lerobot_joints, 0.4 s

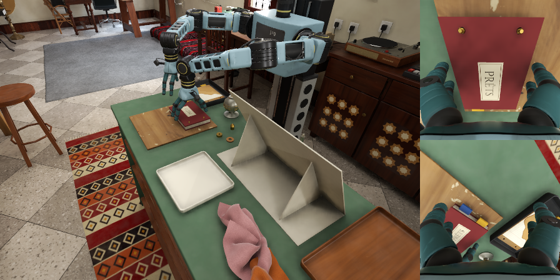R joints 95 34 -97 83 -86 86 5, 536 -153 92, 0 0 -100, -71 -70 0, 112, tips 19 -77 125, 19 77 125, -19 77 124, -19 -77 124. L joints 97 8 -112 68 -75 73 58, 533 17 37, 0 -1 -100, 100 3 0, 112, tips 19 75 125, 19 -74 126, -19 -74 126, -19 75 125. Torso joints 623. Base. Camera 892 888 621, -37 -69 -62, -88 47 0
{"right_j1.pos": 94.6, "right_j2.pos": 33.6, "right_j3.pos": -96.5, "right_j4.pos": 83.2, "right_j5.pos": -85.8, "right_j6.pos": 86.4, "right_j7.pos": 4.6, "right_grip.pos": 100, "right_thumb_x.pos": 18.8, "right_thumb_y.pos": -77.0, "right_thumb_z.pos": 124.7, "right_index_x.pos": 18.6, "right_index_y.pos": 77.4, "right_index_z.pos": 124.6, "right_middle_x.pos": -18.6, "right_middle_y.pos": 77.0, "right_middle_z.pos": 124.3, "right_ring_x.pos": -18.6, "right_ring_y.pos": -76.8, "right_ring_z.pos": 124.3, "left_j1.pos": 97.1, "left_j2.pos": 7.9, "left_j3.pos": -112.0, "left_j4.pos": 67.8, "left_j5.pos": -74.9, "left_j6.pos": 73.1, "left_j7.pos": 58.2, "left_grip.pos": 100, "left_thumb_x.pos": 18.9, "left_thumb_y.pos": 74.8, "left_thumb_z.pos": 125.2, "left_index_x.pos": 18.6, "left_index_y.pos": -74.3, "left_index_z.pos": 125.8, "left_middle_x.pos": -18.6, "left_middle_y.pos": -74.3, "left_middle_z.pos": 125.9, "left_ring_x.pos": -18.6, "left_ring_y.pos": 75.2, "left_ring_z.pos": 125.1, "t1.pos": 623.4, "forward.pos": 0.0, "left.pos": 0.0, "turn_left.pos": 0.0}

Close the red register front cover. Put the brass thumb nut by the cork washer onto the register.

{"right_j1.pos": 92.9, "right_j2.pos": 30.3, "right_j3.pos": -94.6, "right_j4.pos": 78.7, "right_j5.pos": -81.3, "right_j6.pos": 85.6, "right_j7.pos": 14.1, "right_grip.pos": 100, "right_thumb_x.pos": 18.8, "right_thumb_y.pos": -63.5, "right_thumb_z.pos": 131.5, "right_index_x.pos": 18.6, "right_index_y.pos": 63.4, "right_index_z.pos": 131.3, "right_middle_x.pos": -18.6, "right_middle_y.pos": 65.8, "right_middle_z.pos": 131.4, "right_ring_x.pos": -18.6, "right_ring_y.pos": -65.8, "right_ring_z.pos": 131.3, "left_j1.pos": 99.0, "left_j2.pos": 8.8, "left_j3.pos": -111.2, "left_j4.pos": 69.1, "left_j5.pos": -74.1, "left_j6.pos": 74.6, "left_j7.pos": 58.4, "left_grip.pos": 100, "left_thumb_x.pos": 18.9, "left_thumb_y.pos": 77.2, "left_thumb_z.pos": 124.8, "left_index_x.pos": 18.6, "left_index_y.pos": -76.0, "left_index_z.pos": 124.8, "left_middle_x.pos": -18.6, "left_middle_y.pos": -75.9, "left_middle_z.pos": 124.8, "left_ring_x.pos": -18.6, "left_ring_y.pos": 75.8, "left_ring_z.pos": 124.7, "t1.pos": 623.6, "forward.pos": 0.0, "left.pos": -0.1, "turn_left.pos": 0.0}
